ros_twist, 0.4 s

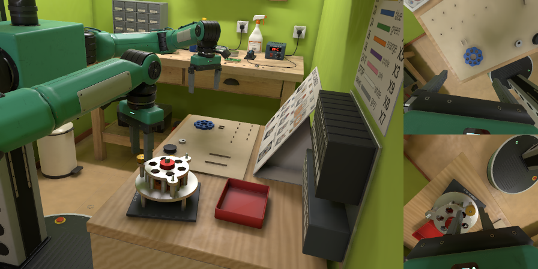R 490 -200 128, 0 0 -100, -86 50 0, 39. L 534 321 156, 0 0 -100, -64 -77 0, 110. Camera 766 -878 503, -17 90 -41, 98 21 6

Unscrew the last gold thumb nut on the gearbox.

right_twist: {linear: {x: 0.000, y: 0.000, z: -0.027}, angular: {x: 0.00, y: 0.00, z: 0.00}}
right_gripper: {position: 0.035}
left_twist: {linear: {x: 0.000, y: 0.000, z: 0.000}, angular: {x: 0.00, y: 0.00, z: 0.00}}
left_gripper: {position: 0.110}
